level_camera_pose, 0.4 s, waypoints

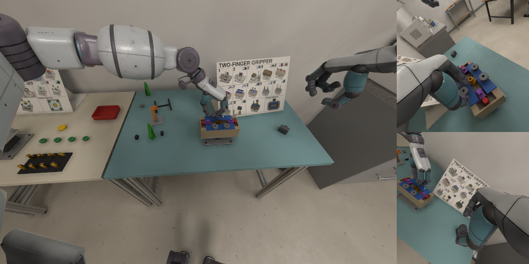R 382 261 348, 0 100 0, -26 0 97, 13, tips 24 34 133, 26 82 135, 9 54 93. L 68 426 467, 0 100 -1, -100 0 9, 27, tips 21 -34 153, 34 -82 155, 9 -81 155. Base. Head 11 51. Camera 561, 0 77 63, 100 0 0
R596565337500600500474500597013t500500500i500500500m500500500 L517607367500600499400500509027t500500500i500500500m500500500 B500500500 E500500

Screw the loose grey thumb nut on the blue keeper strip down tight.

R596565337501600500475501597015i499501500 L517607367501600501406501465027i500501500 B500499500 E499499
